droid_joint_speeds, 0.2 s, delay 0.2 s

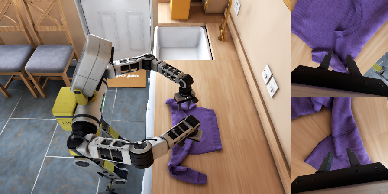R joints 107 19 -119 71 -63 68 -26, 549 -92 973, 5 13 -99, -94 35 0, 45. L joints 84 27 -79 75 85 -92 -21, 539 124 972, 3 -8 -100, -93 -37 0, 45. Torso joints 417. Base. Camera 387 -644 1998, -6 64 -77, 100 4 -4

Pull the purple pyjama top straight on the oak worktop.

[-0.11, 0.04, -0.06, 0.06, -0.09, -0.15, 0.02, 0.59, -0.08, 0.00, -0.12, 0.00, -0.03, 0.17, 0.00, 0.60, 0.000, 0.000, 0.000, 0.00]
